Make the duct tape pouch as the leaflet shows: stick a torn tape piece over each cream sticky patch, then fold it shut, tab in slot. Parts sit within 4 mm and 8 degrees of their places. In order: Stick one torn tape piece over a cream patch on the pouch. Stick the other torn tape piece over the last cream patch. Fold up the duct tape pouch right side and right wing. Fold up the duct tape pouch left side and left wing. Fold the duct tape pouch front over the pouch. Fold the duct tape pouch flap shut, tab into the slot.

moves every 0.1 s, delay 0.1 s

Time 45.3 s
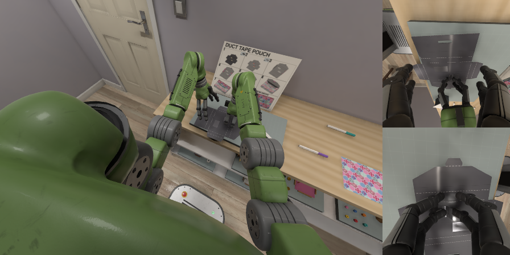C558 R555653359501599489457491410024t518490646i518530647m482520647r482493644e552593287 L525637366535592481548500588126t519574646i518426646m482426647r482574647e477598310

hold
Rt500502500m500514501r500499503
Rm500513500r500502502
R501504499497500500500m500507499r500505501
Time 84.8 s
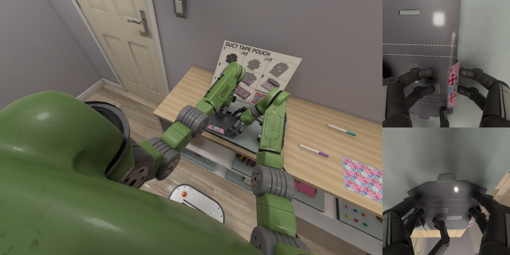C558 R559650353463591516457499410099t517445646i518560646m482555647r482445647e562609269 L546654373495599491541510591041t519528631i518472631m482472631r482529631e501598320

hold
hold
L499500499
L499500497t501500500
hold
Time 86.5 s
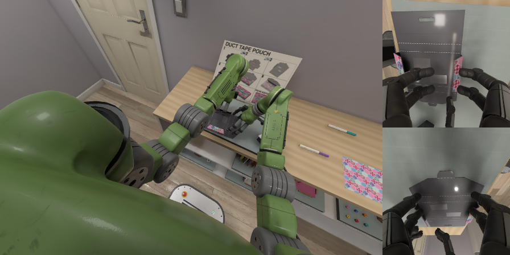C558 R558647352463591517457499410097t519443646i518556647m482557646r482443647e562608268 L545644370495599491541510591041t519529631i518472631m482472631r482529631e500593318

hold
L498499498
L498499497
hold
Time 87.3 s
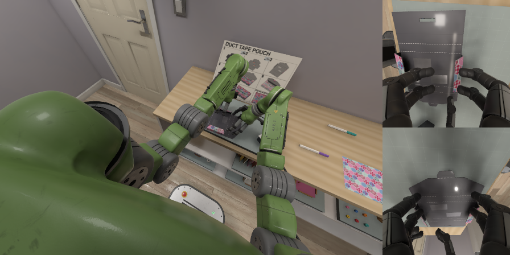C558 R558646352463591517457499410096t519444646i518556647m482556646r482444647e562608268 L544644370495599491542510590041t519529631i518472631m482472631r482529631e499593317

R499486499500500499500i500495500m500494500r500504500 L493501502501511499500
R497484499500500497500i500495500m500494500r500504500 L490501503501516498500
R496487498499500495500i500495500m500494500r500504500 L488501504501521497500
R495493498499500492500t500501500i500495500m500494500r500504500 L486502505501524496500
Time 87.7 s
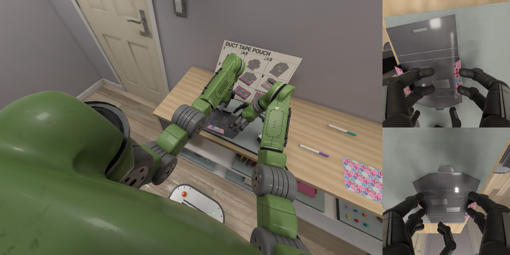C558 R558641352467593516457500410084t519449646i518549647m482548646r482449647e560605269 L540645372496600493562508578041t519529631i518472631m482472631r482529631e497593317

R494497498499501490500t500503500i500495500m500494500r500504500 L485502506502525496500
R493499498499501490500t500504500i500495500m500494500r500505500 L485501506502526496500
R493499498499500490500t500504500i500495500m500494500r500505500 L485501507502526497500
R494500498498500489500t500504500i500495500m500495500r500505500 L486501507501526497500
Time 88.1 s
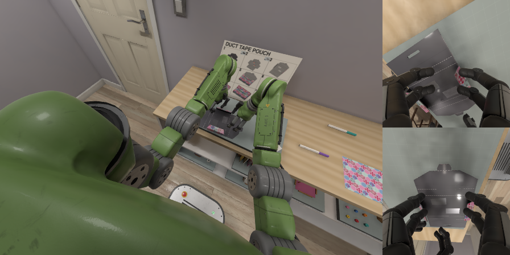C558 R556640351481597515456506410075t519453646i518544647m482542646r482454647e556604268 L533646375500600496588501548041t519529631i518472631m482472631r482529631e492594315

R494500498498501489500t500503500i500495500m500495500r500505500 L485502506501526497500
R493500498499501489500t500504500i500495500m500495500r500505500 L485502506502526496500
R493500497499500489500t500505500i500495500m500495500r500505500 L485501506502526496500
R495499497499500490500t500505500i500495500m500495500r500505500 L486501506501525497500
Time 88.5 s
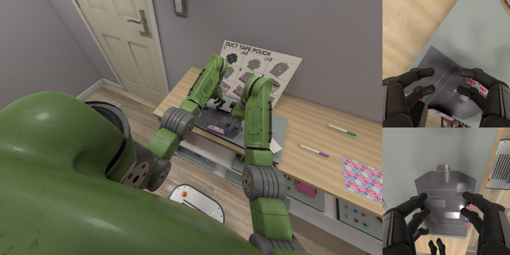C558 R554641351495599513457510410067t519456646i518539647m482537646r482458647e552603268 L527647379504600497599496514041t519529631i518472631m482472631r482529631e489594315

R496500498499501493500t500505500i500495500m500495500r500505500 L486501506501525497500
R498502499500500496500t500505500i500495500m500495500r500505500 L486501506502525496500
R499509499500500498500t500505500i500495500m500495500r500505500e499500500 L488501505502522497500e493505503
R500517498t500505500i500495500m500495500r500505500e500499499 L490501503501518498500e495508504
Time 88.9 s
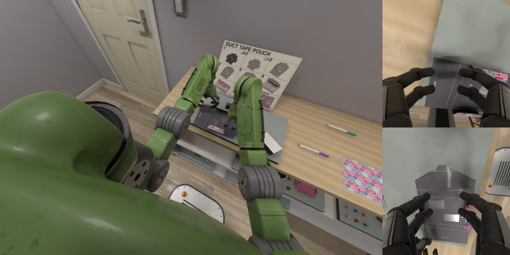C558 R553642351505599513458513410055t519463646i518534647m482531646r482464647e549603268 L521648382508600497597491476041t519529631i518472631m482472631r482529631e485593315

R500520498t500505500i500495500m500496500r500505500 L493501502501513498500
R501519498t500505500i500495500m500496500r500505500 L495500501500508499500
R501516498t500505500i500495500m500496500r500505500 L497499500500504500500
R500513499t500504500i500495500m500496500r500505500 L500499499
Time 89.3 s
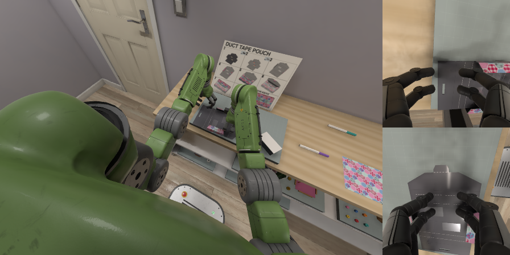C558 R553651350505599512457513411041t519470646i518527646m482526646r482470647e549605266 L518648384510599496591489459041t519529631i518472631m482472631r482529631e483595317

R500511499t500504500i500496500m500496500r500506499
R500513499t500504500i500497501m500496501r500506500
R501513499t500504501i500498502m500498502r500505500
Rt500504500i500499502m500499502r500505500
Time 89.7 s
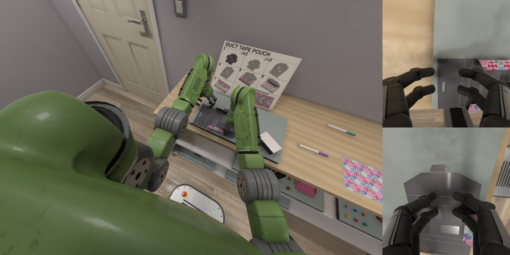C558 R553652351505599512457513411028t519474647i518519644m482518644r482477647e550606268 L519648384510599496591489459041t519529631i518472631m482472631r482529631e484595318

Rt500505500i500500502m500499502r500505500
Rt500506500i500500503m500500503r500505500
Rt500505500i500501503m500500503r500505500
Rt500505500i500501503m500501503r500505500
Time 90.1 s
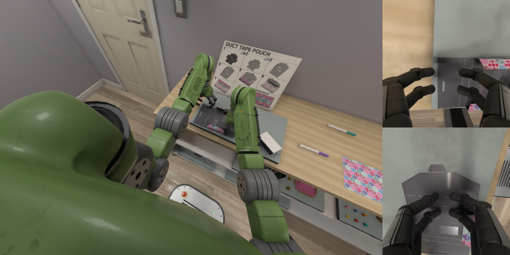C558 R553652351505599512457513411017t519480647i518513643m482512644r482481647e550606267 L519648384510599496591489459041t519529631i518472631m482472631r482529631e484595317

Rt500505500i500501503m500501503r500505500
Rt500505500m500501503r500505500
Rt500505500i500501503m500500503r500505500 L501500501
Rt500505500i500501503m500500502r500506500
